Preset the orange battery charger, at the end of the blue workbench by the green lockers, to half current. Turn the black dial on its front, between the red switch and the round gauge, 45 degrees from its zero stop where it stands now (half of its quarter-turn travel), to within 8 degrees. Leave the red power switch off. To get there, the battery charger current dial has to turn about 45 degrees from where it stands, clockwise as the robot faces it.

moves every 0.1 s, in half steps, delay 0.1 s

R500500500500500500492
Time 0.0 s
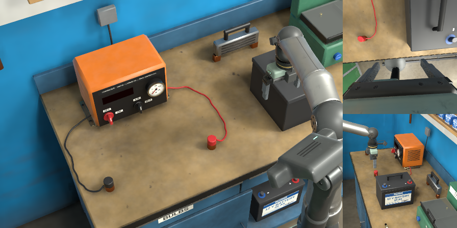C550 R580827543500600500591500541110e592756454

R480506504504500501500
R450518507511500506491
R425526510516500509500
R409532513520500509493
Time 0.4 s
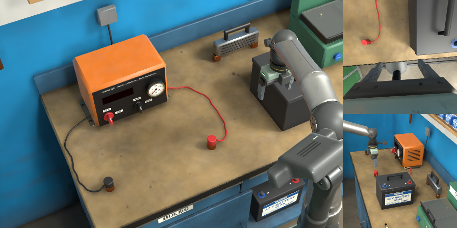C550 R573830544497600506591500541095e591756453

R401536514522500510500
R399536514525500512492
R399534514524498510500
R397534515522498510493
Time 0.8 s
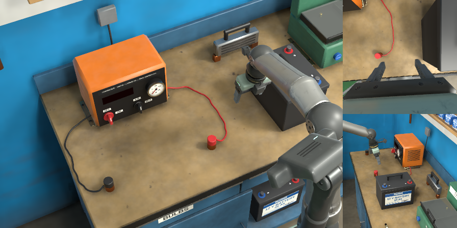C550 R551837547490597522591500541080e588756453

R397534515523500512500
R401532514525500512492
R399534512525500512500
R399534514525500512493
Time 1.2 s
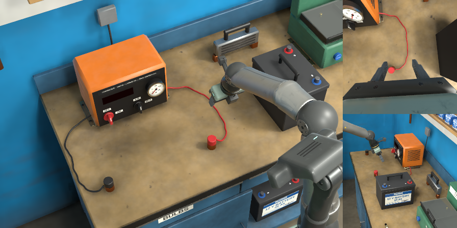C550 R529845551482590539591500542065e583757456

R399534514522498510500
R399532514522498510492
R399532514525500512500
R399532514525500512492
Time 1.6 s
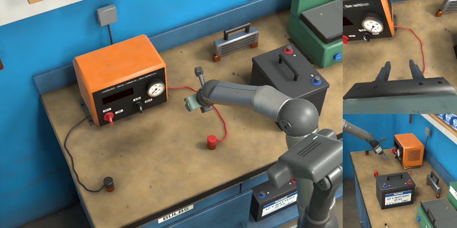C550 R506852554475581553591500542050e573761460

R399532514525500512500
R399532514525500512500
R399530512524500510500
R399530514524500510500
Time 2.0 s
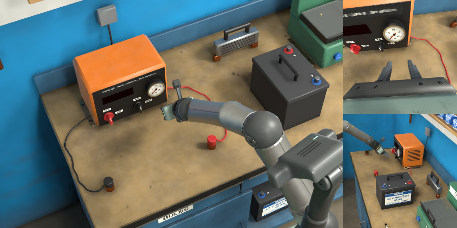C550 R484860557468568566591501542042e551769458

R409524513522500510500
R425516510520500509500
R452508507513500506500
hold
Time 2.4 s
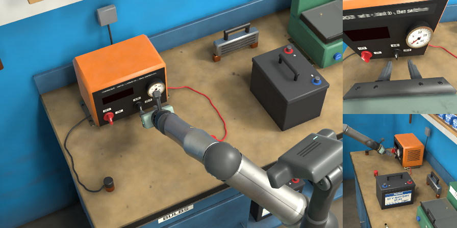C550 R466865559464556575590500543042e525786446

hold
R502500502502500500500
hold
hold
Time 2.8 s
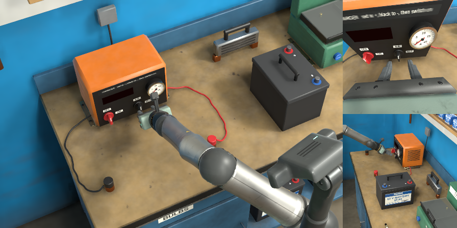C550 R465865559464554576590500543042e522789444

R490514512
R475538531
R471548544
R479538540500500500488
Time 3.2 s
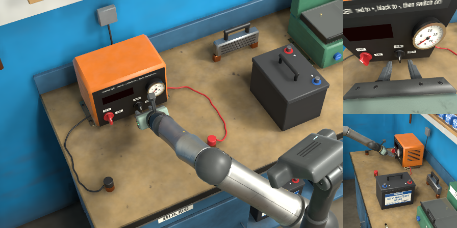C550 R461871563464555576590500543042e519793447

R485526531
R490518522
R494510513
R497504505
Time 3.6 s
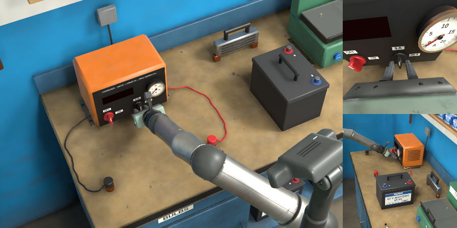C550 R458876570464554576591500543030e517800455

hold
R500498500500500500470
hold
hold
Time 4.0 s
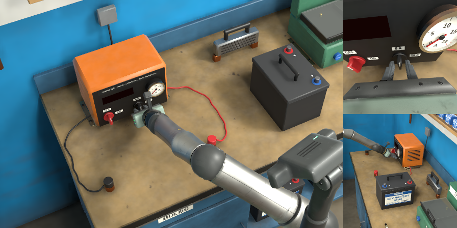C550 R458876570464555576591500543013e516801456

hold
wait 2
R500500500494498513500
R498500498489498526500
R498500498487498531500
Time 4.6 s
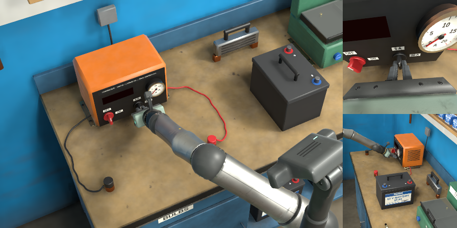C550 R458876570462554575590505542011e517800456

R500500498487498531500
R500500500485498531500
R500500500485498529500e516490523
R500500500487498529500
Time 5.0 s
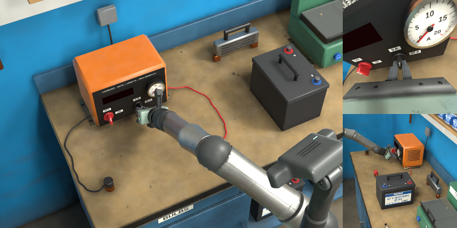C550 R458876570449552569586531541011e521797461

R500500498485498529500
R500500500485498531500
R500500500485498529500
R500500500485498529500
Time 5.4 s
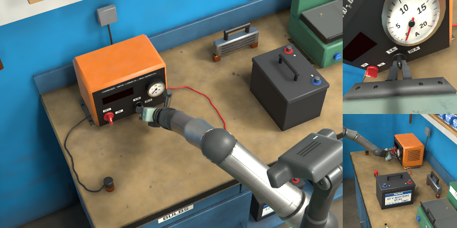C550 R457876570438546563576554536011e524796466

R500500500487498529500
R500500500493498518500
hold
R500500500500498500500
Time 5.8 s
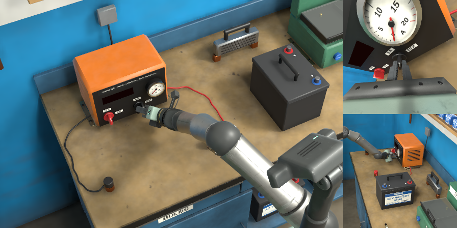C550 R457876570429538560564570531011e527795472

hold
hold
R500500500500500500524
hold
hold
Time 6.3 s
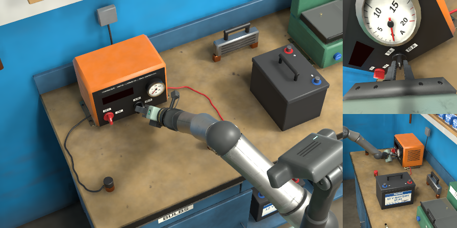C550 R457876570430539560564571530033e528795472

hold
R504498497500498500515
R523490482
R544476463500500500540
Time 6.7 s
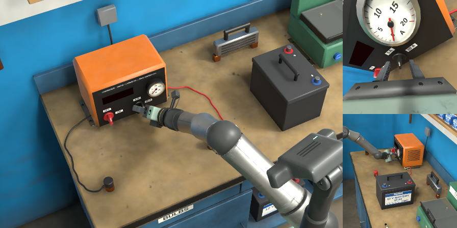C550 R458875569429539559564571531050e528795472

R562464448500500500540
R570462440500500500531e538436454
R571462442e540440454
R560468448e542450462
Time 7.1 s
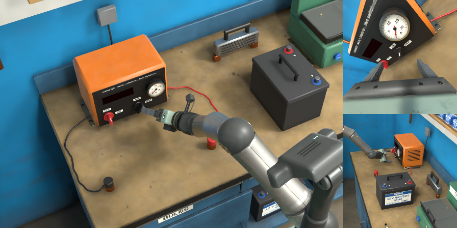C550 R472868557429538559564571531090e535783464

R535482471
R511494492
hold
hold
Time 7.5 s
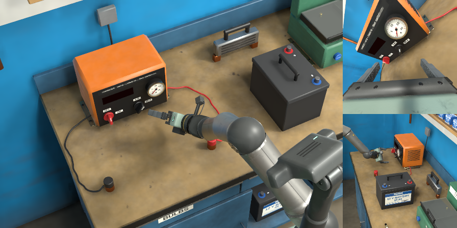C550 R478864552429538559564571531110e541776459

hold
R500502500
hold
hold
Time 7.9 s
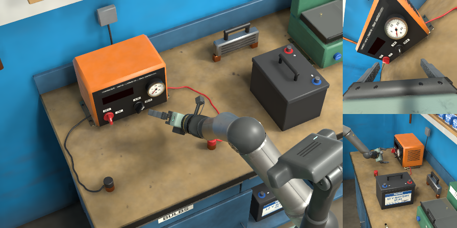C550 R478864552429538559564571531110e541776459

hold
hold
hold
hold
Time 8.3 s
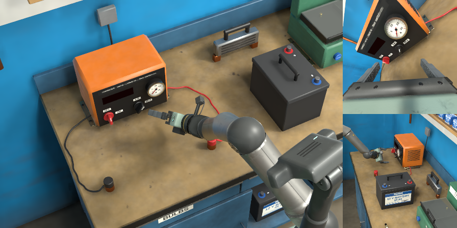C550 R478864552429538559564571531110e541776459

done
